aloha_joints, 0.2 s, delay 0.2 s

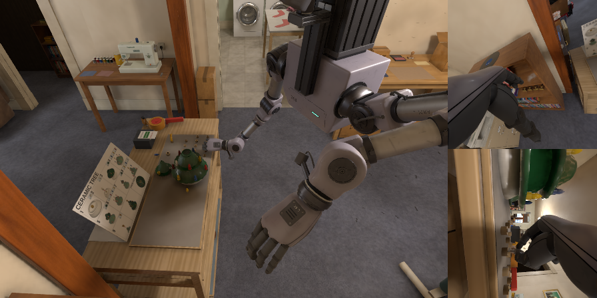R joints -18 22 49 -119 -46 112, 301 -543 913, 22 -84 -49, 93 4 36, 0, tips 15 36 124, 21 57 126, 5 43 69, -11 41 61, -27 38 55. L joints -5 128 127 86 -36 55, 488 386 1466, 0 0 -100, -100 0 0, 96, tips 15 12 123, 26 -105 124, 5 -106 125, -16 -106 122, -40 -102 103. Torso joints 802. Base. Camera 695 591 1996, -31 -67 -68, -89 45 -4
[-0.087, 2.242, 2.222, 1.503, -0.622, 0.952, 1.00, 0.015, 0.012, 0.123, 0.026, -0.105, 0.124, 0.005, -0.106, 0.125, -0.016, -0.106, 0.122, -0.040, -0.102, 0.103, -0.306, 0.381, 0.859, -2.081, -0.804, 1.959, 0.00, 0.015, 0.036, 0.124, 0.021, 0.057, 0.126, 0.005, 0.043, 0.069, -0.011, 0.041, 0.061, -0.027, 0.038, 0.055, 0.802, 0.000, 0.000, 0.000]

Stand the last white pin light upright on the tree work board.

[-0.087, 2.242, 2.222, 1.504, -0.622, 0.952, 1.00, 0.015, 0.012, 0.123, 0.026, -0.105, 0.124, 0.005, -0.106, 0.125, -0.016, -0.106, 0.122, -0.040, -0.102, 0.103, -0.269, 0.369, 0.782, -2.139, -0.859, 1.993, 0.00, 0.016, 0.041, 0.123, 0.020, 0.052, 0.124, 0.005, 0.043, 0.069, -0.011, 0.041, 0.061, -0.027, 0.038, 0.055, 0.802, 0.000, 0.000, 0.000]
